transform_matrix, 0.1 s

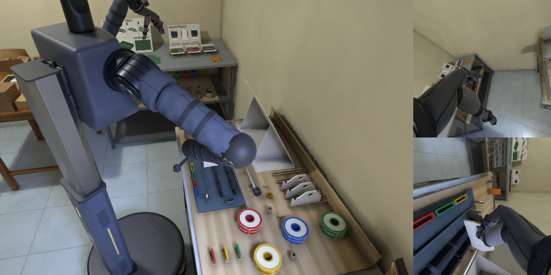R 340 -243 98, 56 -33 -76, 40 91 -10, 0, tips 16 39 124, 21 55 126, 4 53 125, -13 49 121, -28 51 110. L 528 295 481, 0 0 -100, -100 0 0, 96, tips 15 12 123, 21 -106 124, 4 -106 125, -13 -107 122, -28 -104 102. Base. Camera -305 -808 891, 58 53 -62, 67 -75 -1
right matrix: -0.725 0.396 0.564 0.340 0.244 0.913 -0.327 -0.243 -0.644 -0.100 -0.758 0.098; gripper: 0.000; thumb: 0.016 0.039 0.124; index: 0.021 0.055 0.126; middle: 0.004 0.053 0.125; ring: -0.013 0.049 0.121; little: -0.028 0.051 0.110
left matrix: 0.000 -1.000 -0.001 0.528 -1.000 0.000 0.000 0.295 0.000 0.001 -1.000 0.481; gripper: 0.096; thumb: 0.015 0.012 0.123; index: 0.021 -0.106 0.124; middle: 0.004 -0.106 0.125; ring: -0.013 -0.107 0.122; little: -0.028 -0.104 0.102
base: 0.000 0.000 0.000

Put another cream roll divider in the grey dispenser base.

right matrix: -0.725 0.396 0.564 0.339 0.244 0.913 -0.328 -0.243 -0.645 -0.100 -0.758 0.096; thumb: 0.013 0.070 0.109; index: 0.019 0.033 0.115; middle: 0.005 0.048 0.122; ring: -0.012 0.044 0.119
